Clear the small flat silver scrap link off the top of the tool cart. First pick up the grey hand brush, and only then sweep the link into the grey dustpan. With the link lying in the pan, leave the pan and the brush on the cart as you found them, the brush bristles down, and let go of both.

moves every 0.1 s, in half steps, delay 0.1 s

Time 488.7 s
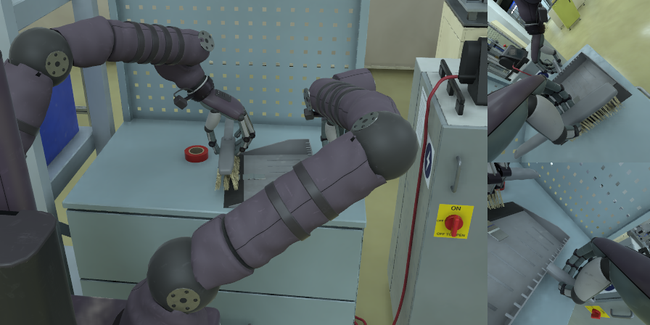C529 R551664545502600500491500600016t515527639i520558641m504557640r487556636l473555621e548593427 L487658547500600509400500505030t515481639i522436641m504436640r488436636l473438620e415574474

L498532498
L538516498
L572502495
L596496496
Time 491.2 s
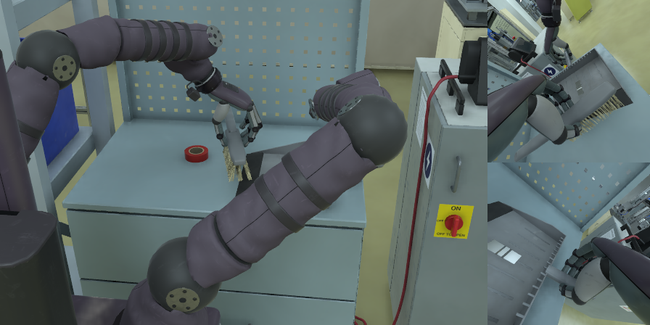C529 R560664539502600499525500597016t512526639i522556640m504557640r487558636l473555621e539581425 L489652550499600508401500489030t517481639i520436640m505436641r488437636l473438620e416572470

R494496460502560500500 L367498519500474500500t500469491m500509497e439464481
R488496461502560500500 L370498523500474500500e441470484
R481496464502560502500 L373498527500476502500
R475496465500560502500 L373498531500476502500
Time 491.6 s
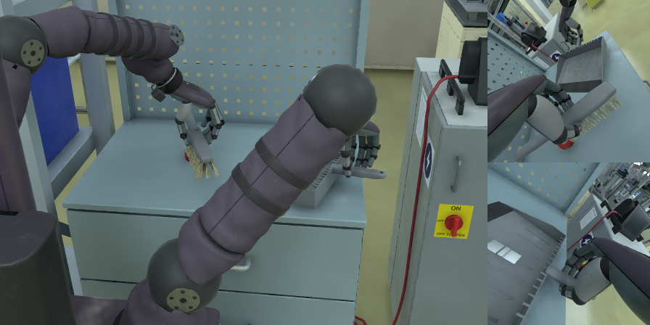C529 R560664533501600499556500583016t512526639i520556640m504557640r487558636l472555620e528572425 L467652553498600508403501474030t516481639i520436640m504436641r488437636l473438620e405566467

R467496468500560502500 L376498536500476502500t500470492i500518494m500508497
R463496471500560500500t503534487 L381500540500476500500
R460496474500558500500 L383500545500476500500
R456496476500558500500 L388502547500476500500e472500514
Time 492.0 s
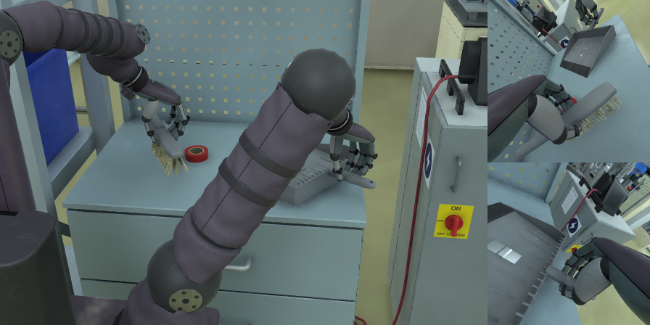C529 R555664528500600499580500559016t512526639i520556640m504557640r487557636l472555620e523569426 L447652559497600508408500461030t516481640i522436641m504436641r488437636l473438620e397564468

R454498478500560500500 L403514541500480502500t500472492i498516494r500504499
R451496483500560500500 L429532527500486502500
R452498487500560500500t504534487e525522535 L458544514500492502500
R448498491500558500500e530528540 L481544505500496500500t500470491i499517493
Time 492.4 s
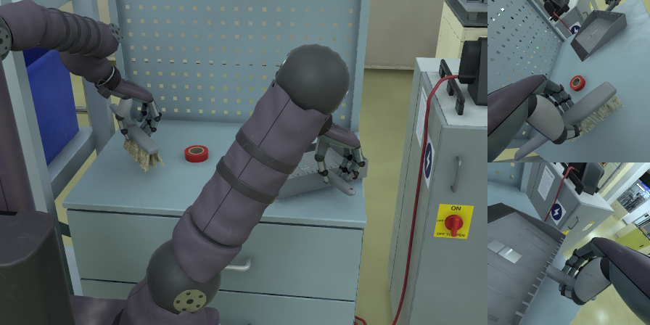C529 R548663525500600499596500529016t513526639i520556640m504557640r487557636l472554620e524570430 L432656566496600507413500452030t516481639i521436640m504436641r488437636l473438620e394565471

R449498495500558500500 L492536501i499518493
R449498497500560500500 L498526498t500469491
R450500501500560500500 L498516498
R450502503500560502500
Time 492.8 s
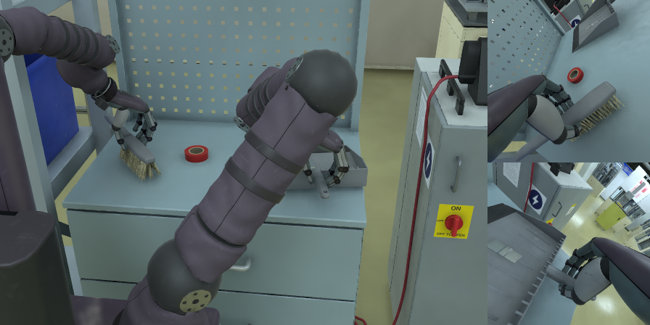C529 R540664524500600500600499496016t513526639i520556640m504557640r487557636l472554620e528575438 L430662567495600507413500451030t516481639i520436640m504436641r488437636l473438620e394566473

R454502507500554502500 Lt500469491
R463502507500546500500
R475500506500532500500
Rt504535487l501500500e510518525
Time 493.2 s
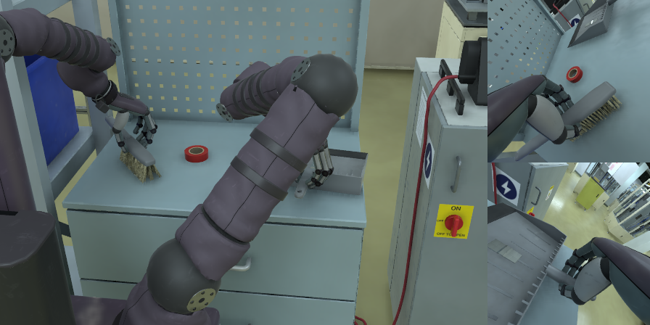C529 R533664525500600500594500467016t513526639i520556640m504557640r487557636l472554620e529579447 L430663567495600507413500451030t516481639i520436640m504436641r488437636l473438620e394566473

R494498499
hold
L498498498
hold
